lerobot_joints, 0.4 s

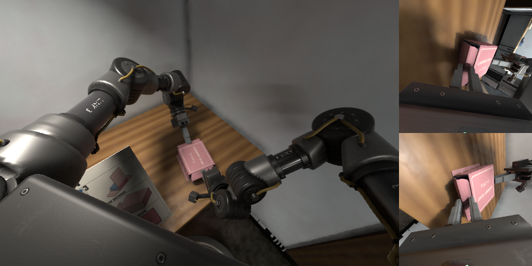R joints 81 -6 -124 120 -39 -71 59, 383 100 48, 55 53 -65, 46 45 76, 18. L joints 84 19 -127 49 -71 68 -110, 513 224 47, -54 -54 -65, -46 -45 76, 14. Torso joints 719. Base. Head 20 50. Camera 122 27 629, 60 22 -77, 34 -94 0
{"right_j1.pos": 81.4, "right_j2.pos": -6.5, "right_j3.pos": -124.1, "right_j4.pos": 119.8, "right_j5.pos": -39.0, "right_j6.pos": -70.9, "right_j7.pos": 58.7, "right_grip.pos": 16, "left_j1.pos": 84.0, "left_j2.pos": 19.1, "left_j3.pos": -127.0, "left_j4.pos": 48.9, "left_j5.pos": -71.0, "left_j6.pos": 68.4, "left_j7.pos": -109.6, "left_grip.pos": 13, "t1.pos": 718.5, "forward.pos": 0.0, "left.pos": 0.0, "turn_left.pos": 0.0, "pan.pos": 20.0, "tilt.pos": 50.4}

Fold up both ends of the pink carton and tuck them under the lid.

{"right_j1.pos": 79.2, "right_j2.pos": -5.8, "right_j3.pos": -114.0, "right_j4.pos": 117.9, "right_j5.pos": -56.6, "right_j6.pos": -63.6, "right_j7.pos": 66.0, "right_grip.pos": 25, "left_j1.pos": 84.6, "left_j2.pos": 25.3, "left_j3.pos": -115.5, "left_j4.pos": 60.6, "left_j5.pos": -71.3, "left_j6.pos": 53.7, "left_j7.pos": -101.5, "left_grip.pos": 26, "t1.pos": 718.6, "forward.pos": 0.0, "left.pos": 0.0, "turn_left.pos": 0.0, "pan.pos": 20.0, "tilt.pos": 50.4}
